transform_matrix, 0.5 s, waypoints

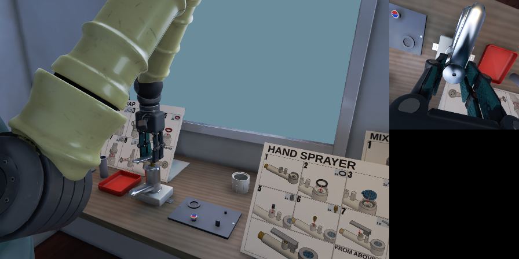R 591 -208 166, 0 0 -100, 28 96 0, 36. Base. Camera -213 -502 556, 93 17 -34, 18 -98 1
matrix: -0.961 0.278 -0.001 0.591 0.278 0.961 0.003 -0.208 0.002 0.003 -1.000 0.166; gripper: 0.036
base: 0.000 0.000 0.000

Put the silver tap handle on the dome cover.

matrix: -0.961 0.278 -0.002 0.591 0.278 0.961 0.002 -0.208 0.003 0.001 -1.000 0.156; gripper: 0.000
